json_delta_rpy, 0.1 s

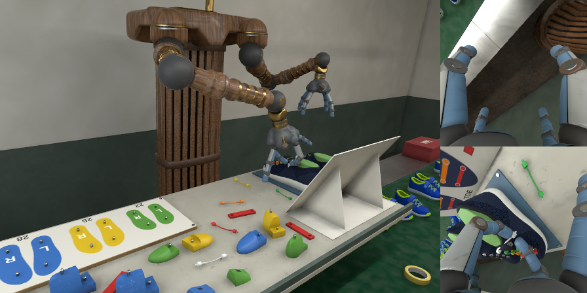R 559 52 99, 9 34 -94, -100 -1 -10, 13, tips 0 -17 163, 146 0 157, 1 16 163, -146 0 157. L 267 605 220, 0 0 -100, 0 -100 0, 195, tips 0 110 179, 110 0 179, 0 -110 179, -110 0 179. Base. Camera 1336 -947 557, -74 60 -31, 62 79 4

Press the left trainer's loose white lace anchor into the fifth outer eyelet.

{"right": {"position": {"x": -0.1, "y": 0.1, "z": -0.4}}}
